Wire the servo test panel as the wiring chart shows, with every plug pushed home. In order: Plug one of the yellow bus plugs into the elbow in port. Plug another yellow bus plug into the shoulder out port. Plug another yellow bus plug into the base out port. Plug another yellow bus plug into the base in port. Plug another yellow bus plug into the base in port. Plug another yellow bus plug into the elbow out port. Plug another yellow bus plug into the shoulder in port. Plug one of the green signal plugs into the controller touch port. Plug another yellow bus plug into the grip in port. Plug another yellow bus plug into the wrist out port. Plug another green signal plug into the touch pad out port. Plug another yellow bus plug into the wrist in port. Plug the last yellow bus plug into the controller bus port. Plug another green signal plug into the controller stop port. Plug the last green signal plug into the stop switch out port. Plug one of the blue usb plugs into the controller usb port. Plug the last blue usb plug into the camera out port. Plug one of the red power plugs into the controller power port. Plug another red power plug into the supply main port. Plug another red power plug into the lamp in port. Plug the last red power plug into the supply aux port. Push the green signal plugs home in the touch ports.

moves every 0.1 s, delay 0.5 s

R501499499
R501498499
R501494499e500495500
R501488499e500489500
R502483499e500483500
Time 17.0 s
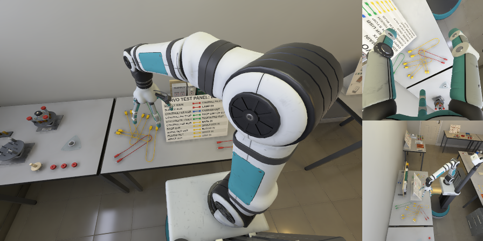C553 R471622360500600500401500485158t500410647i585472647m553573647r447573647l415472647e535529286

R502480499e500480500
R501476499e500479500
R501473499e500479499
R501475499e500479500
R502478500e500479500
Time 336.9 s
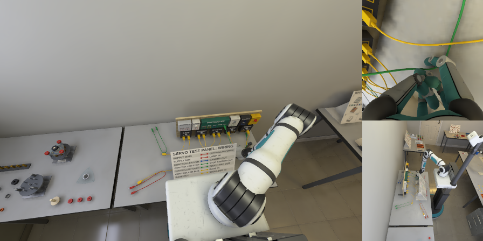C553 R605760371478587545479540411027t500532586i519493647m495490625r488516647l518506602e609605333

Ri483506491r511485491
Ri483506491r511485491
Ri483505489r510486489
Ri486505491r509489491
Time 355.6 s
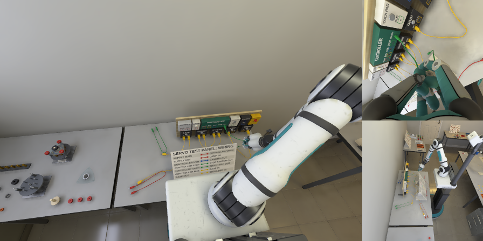C553 R607702361480587546474540412018t500532586i505495642m495490625r494503642l518506602e592551310

R513511507
R512512507500501500500
R512512507
R512512508501501499500
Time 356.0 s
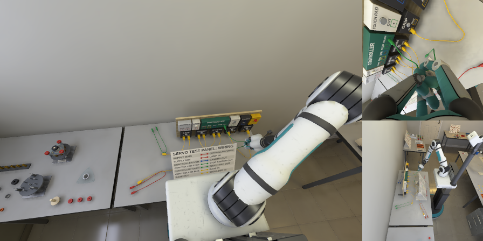C553 R612708364480587545476540411018t500533586i505495642m495490625r494503642l518506602e598557313

R512512509501502499500
R511513509
R510513509500502500500
R509512510
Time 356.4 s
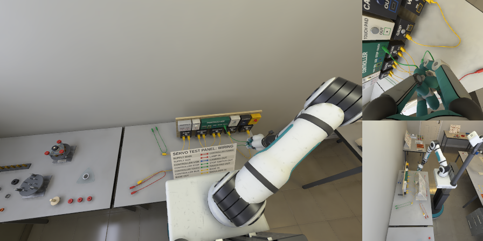C553 R618714367480588544475539411018t500532586i505495642m495490625r494503642l518506602e602563316

R509512510501502500500
R508512510501503500500
R508512511
R508512512500502500500
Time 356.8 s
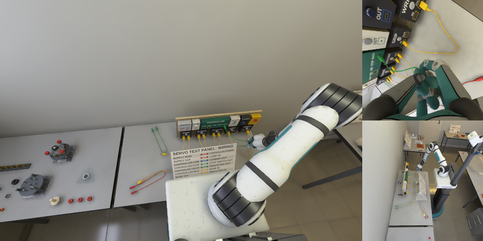C553 R624720371481587545473539412018t500533586i505495642m495490625r494503642l518506602e605570318

R507512512501503500500
R506511512
R505510510501502500500
R502506506500501500500
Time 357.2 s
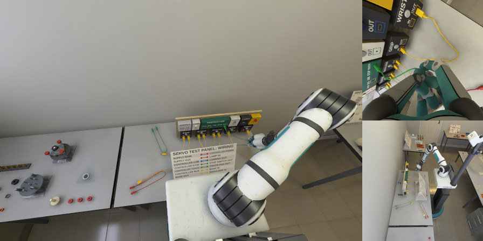C553 R628726376482587546470540413018t500532586i505495642m495490625r494503642l518506602e608577321

hold
R499498499
hold
hold
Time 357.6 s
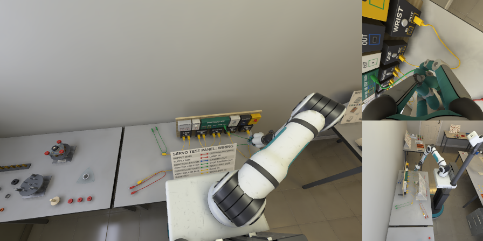C553 R631732382483587547467540414018t500532586i505495642m495490625r494503642l518506602e609584324

hold
hold
hold
hold
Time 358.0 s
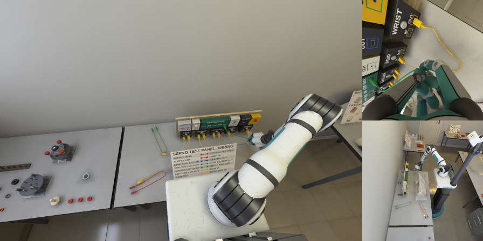C553 R632732383484587547467540415018t500533587i505495642m495490625r494503642l518506602e609586325

hold
R498499499
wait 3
R496490498501507500500
R493482496501514500500
R491478496501517500500
R490477496500519500500
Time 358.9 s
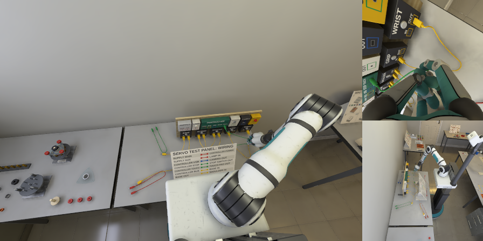C553 R631733383484587547467540415018t500533587i505495642m495490625r494503642l518506602e609586325

R489476496500518499500
R489475496500516499500
R488475495499515499500
R487475496499514499500
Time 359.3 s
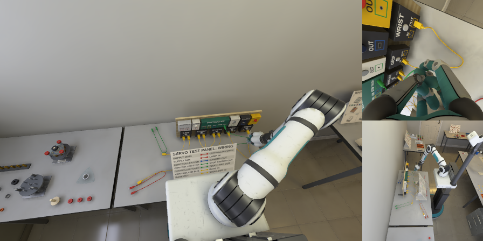C553 R630728382490586550455541420018t500532586i505495642m495490625r494503642l518506602e607581325

R487475496500512499500
R487475496500511499500
R485475496500510500500
R484476497500509500500
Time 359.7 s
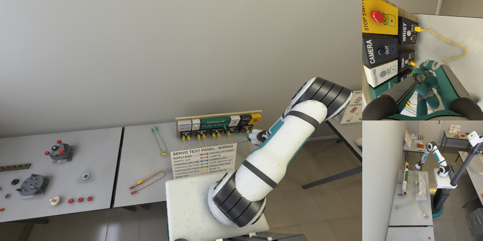C553 R626717381504586550437541435018t500533587i505495642m495490625r494503642l518506602e600569324

R484477497500508499500
R483477497500508499500
R482478496501507500500
R482479496501507500500
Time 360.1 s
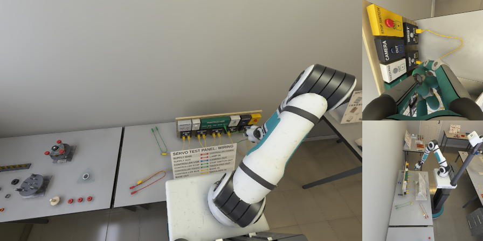C553 R621707379514586548426542447018t500532586i505495642m495490625r494503642l518506602e590558322

R481480496501507500500
R479481497501506501500
R478483497500505501500
R478486496500506501500
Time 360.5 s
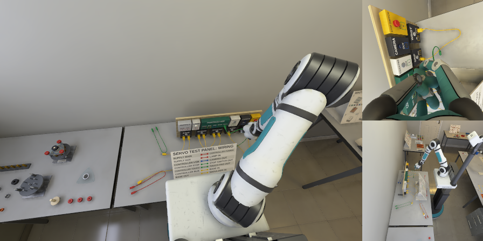C553 R614697378521586546421543457018t500533586i505495642m495490625r494503642l518506602e580549319

R477489496500506501500
R477491496500505501500
R479494496500504501500
R482496496499503501500
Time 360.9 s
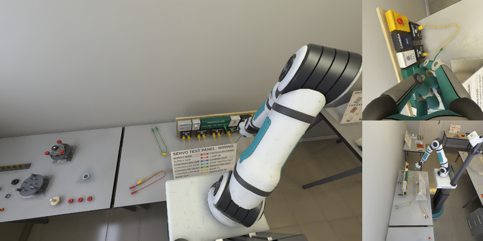C553 R605688377525586545416543465018t500532586i505495642m495490625r494503642l518506602e571542314

R490497498
hold
hold
hold
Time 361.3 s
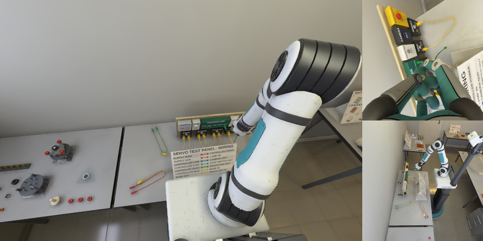C553 R596684376528586543413542472018t500533586i505495642m495490625r494503642l518506602e563538310

hold
hold
hold
hold
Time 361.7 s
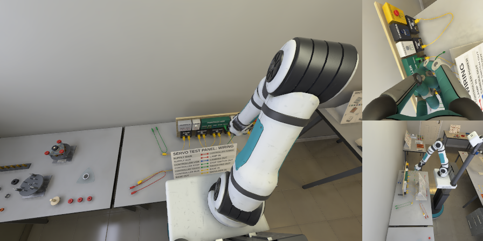C553 R592683375528587542413541473018t500532586i505495642m495490625r494503642l518506602e560537309

R501499499
hold
R501500499
hold
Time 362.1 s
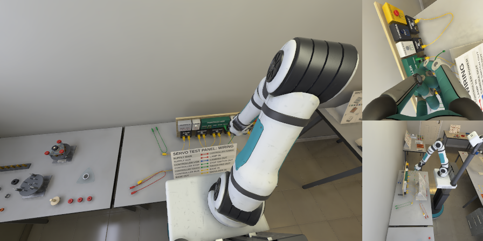C553 R592683375528587542413541473018t500532586i505495642m495490625r494503642l518506602e560537309

hold
hold
hold
hold
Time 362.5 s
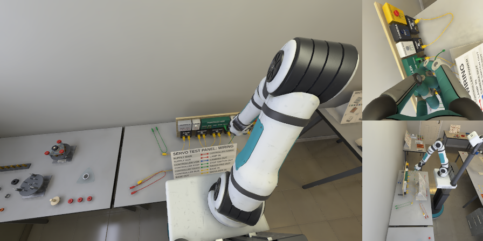C553 R592683375528587542413541473018t500533587i505495642m495490625r494503642l518506601e560537309

hold
hold
hold
hold
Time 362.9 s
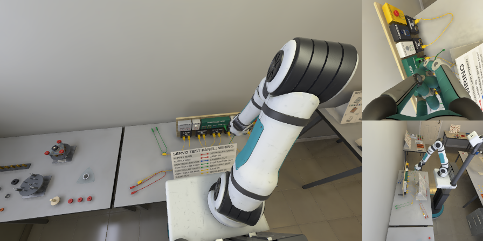C553 R592684375528587542413541473018t500532586i505495642m495490625r494503642l518506602e560537309

hold
hold
hold
R504501495501497500500
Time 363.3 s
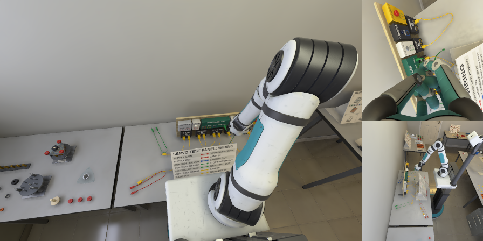C553 R592684375528587542413541473018t500533587i505495642m495490625r494503642l518506602e560537309

R506503491501494500500
R507505489500493500500
R507505490500493500500
R507505491500493500500
R506505491500493501500
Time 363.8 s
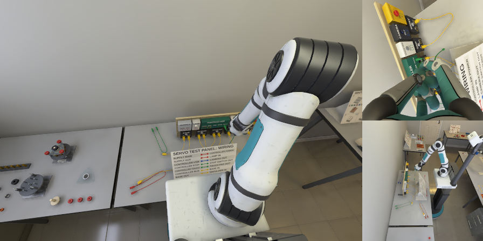C553 R592684375528587542413541473018t500532586i505495642m495490625r494503642l518506602e560537309

R503503494500495501500
R501501497
hold
hold
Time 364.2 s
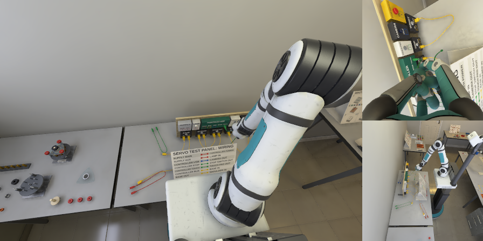C553 R595686372524586545416541465018t500533586i505495642m495490625r494503642l518506602e564537309

hold
hold
hold
hold
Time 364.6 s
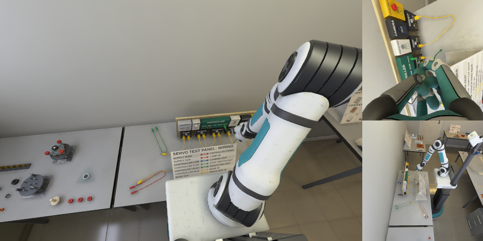C553 R596687370520587546418540459018t500532585i505495642m495490625r494503642l518506602e567538309

hold
R503506495500505503500
R507513492500510506500
R511516491500513508500
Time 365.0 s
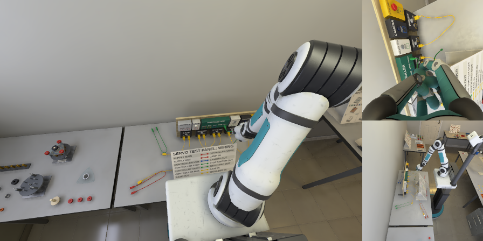C553 R596687370520587546418540459018t500533586i505495642m495490625r494503642l518506602e567538309

R513516492500513508500
R515515493500511507500
R516515494500508505500
R518515495499504503500
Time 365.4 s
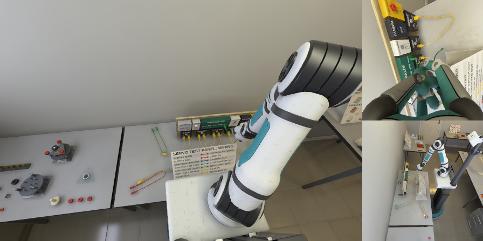C553 R597689369519587545416539462018t500532586i505495642m495490625r494503642l518506602e568539309

R518515497499500502500
R518513500500497500500
R519511502500494499500
R517513502499491499500
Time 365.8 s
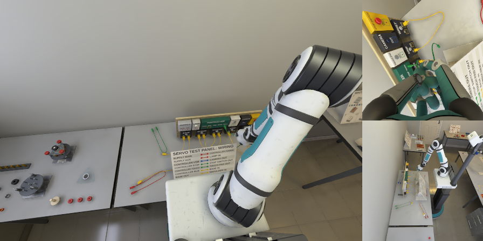C553 R602696365517589542407528478018t500533586i505495642m495490625r494503642l518506602e574543313

R515516501499489498500
R514517502500486497500
R514517504500485497500
R514516506501484497500
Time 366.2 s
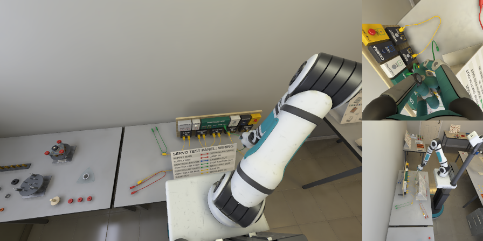C553 R609703365515590541406525479018t500532587i505495642m495490625r494503642l518506601e582549316

R513516507501483497500
R512516507501482497500
R511516508502482497500
R511516508503481498500
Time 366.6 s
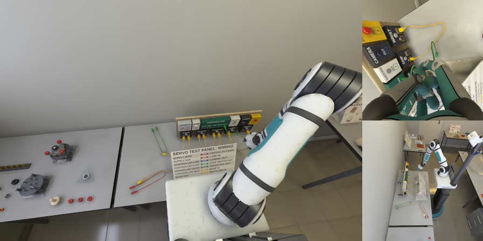C553 R616710366510590542411527463018t500532586i505495642m495490625r494503642l518506602e591555319

R510516508503480498500
R509516509503479497500
R508515510503477497500
R507515510503476498500
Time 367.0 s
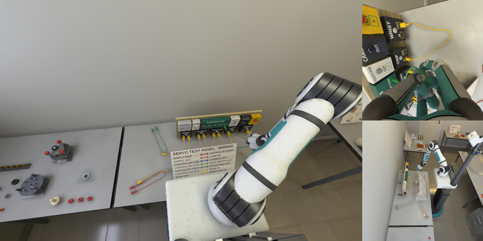C553 R622717369503589545425531442018t500533587i505495642m495490625r494503642l518506601e599564320

R507515509503475499500
R506513508502478499500
R504511507501482498500
R501506504500489499500
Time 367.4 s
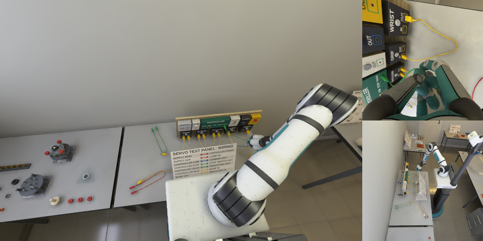C553 R626725374492588547447536423018t500532586i505495642m495490625r494503642l518506602e606574322

R500501501
hold
hold
hold
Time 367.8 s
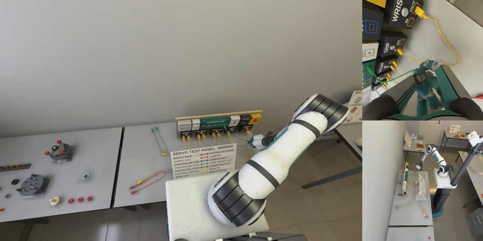C553 R629732378477586545478540411018t500533586i505495642m495490625r494503642l518506602e611585323

R499499499
hold
R497499499
hold
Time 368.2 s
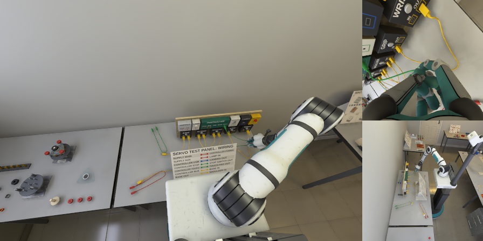C553 R630734379473587542487540409018t500532585i505495642m495490625r494503642l518506602e611588324

hold
hold
R500505501501497499500
R500512504501493499500
R498515505500492499500
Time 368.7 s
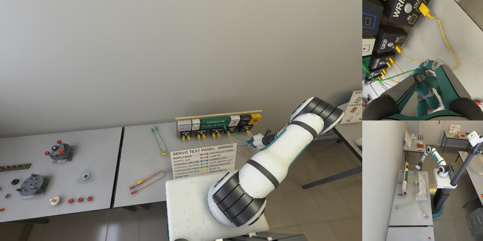C553 R629734379473587542487540409018t500533587i505495642m495490625r494503642l518506602e611588324

R497515505500492499500
R495516503500492500500
R494516502500492500500
R494514501500491500500
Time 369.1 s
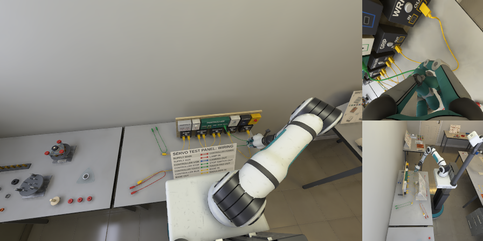C553 R629736380472586542490541409018t500532585i505495642m495490625r494503642l518506602e612589324

R494511500500491500500
R495506500
hold
hold
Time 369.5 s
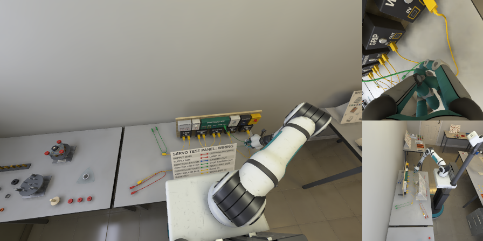C553 R628743382468587538502541409018t500533586i505495642m495490625r494503642l518506602e612597327

hold
R500499499
hold
hold
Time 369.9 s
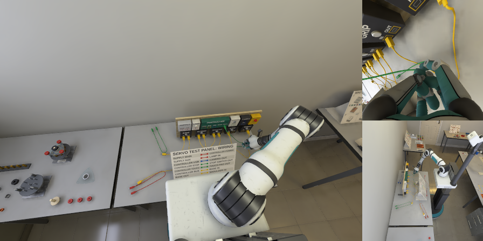C553 R626747382464587535510541409018t500532585i505495642m495490625r494503642l518506602e612603329

hold
hold
Ri513499502r496512502
Ri511500500r497510500
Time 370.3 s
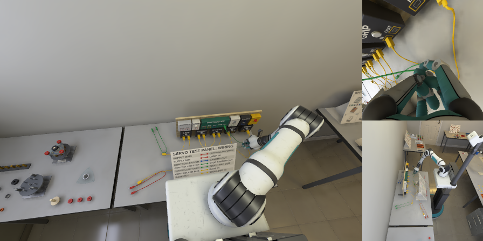C553 R626747382464587535510541409018t500533586i505495642m495490625r494503642l518506602e612603329

Ri511499501r496511501
Ri513496503r492512503
Ri515495504r491513504
Ri515495503r490513504
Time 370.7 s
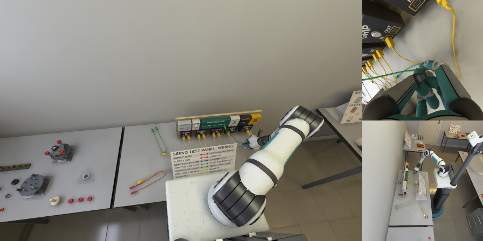C553 R626747382464587535510541409018t500532586i506495642m495490625r494503642l518506602e612603329

Ri515496502r491513503
Ri510497501
hold
Rr498502500
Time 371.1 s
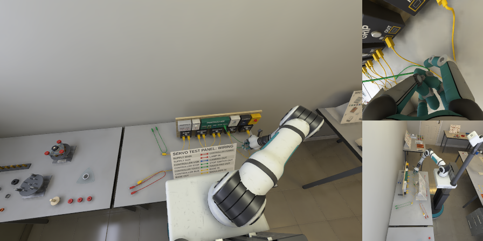C553 R626747382464587535510541409027t500533586i520493644m495490625r488517643l518506602e612603329

hold
hold
R505491495
R509482491500499499500
